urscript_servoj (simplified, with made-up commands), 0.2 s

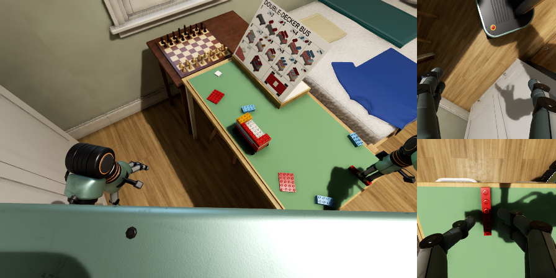R joints 4 49 54 53 -71 -155, 365 -644 62, 0 0 -100, -59 81 0, 34, tips 0 -26 146, 12 25 147, -12 25 147. L joints -26 12 141 12 -114 -11, 259 255 197, 0 0 -100, -93 36 1, 126, tips 0 75 145, 12 -74 147, -12 -74 147. Torso joints 835. Base. Camera 119 -4 817, 46 1 -89, 2 -100 0
right: servoj([0.0760, 0.8619, 0.9363, 0.9295, -1.2381, -2.7018])
right: rq_move(187)
right: set_thumb([0.000, -0.026, 0.146])
right: set_index([0.012, 0.025, 0.147])
right: set_middle([-0.012, 0.025, 0.147])
left: servoj([-0.4541, 0.2166, 2.4607, 0.2133, -1.9898, -0.1868])
left: rq_move(0)
left: set_thumb([0.000, 0.075, 0.145])
left: set_index([0.012, -0.074, 0.147])
left: set_middle([-0.012, -0.074, 0.147])
set_torso([0.835])
set_base([0.000, 0.000, 0.0000])

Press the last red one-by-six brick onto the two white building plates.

right: servoj([0.1137, 0.8294, 0.8717, 0.8967, -1.2148, -2.7366])
right: rq_move(184)
right: set_thumb([0.000, -0.027, 0.146])
right: set_index([0.012, 0.026, 0.147])
right: set_middle([-0.012, 0.026, 0.147])
left: servoj([-0.4534, 0.2157, 2.4602, 0.2122, -1.9903, -0.1878])
set_base([0.000, 0.000, -0.0001])
